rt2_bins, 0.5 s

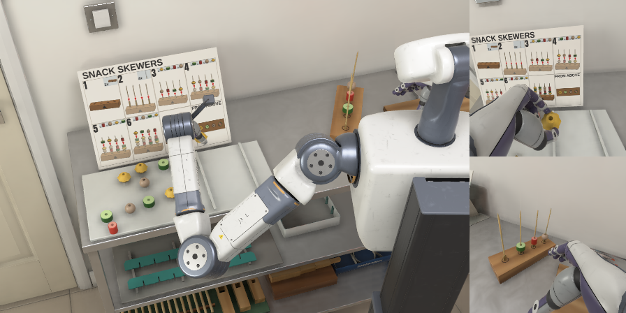R 536 -93 153, -3 48 -88, 94 32 14, 96, tips 15 -12 123, 21 106 124, 4 106 125, -13 107 122, -28 104 102. L 376 515 167, 29 -41 -86, -82 -58 0, 15, tips 15 -25 124, 15 -65 125, 6 -44 67, -10 -41 60, -21 -40 54. Base. Camera -840 372 1261, 72 3 -69, 2 -100 -1

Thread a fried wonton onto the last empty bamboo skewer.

0 128 128 128 128 128 128 0 128 128 128 128 128 128 128 128 128 128 128 128 128 128 128 190 79 149 129 129 106 255 128 128 128 128 128 128 128 128 128 128 128 128 128 128 128 128 128 128
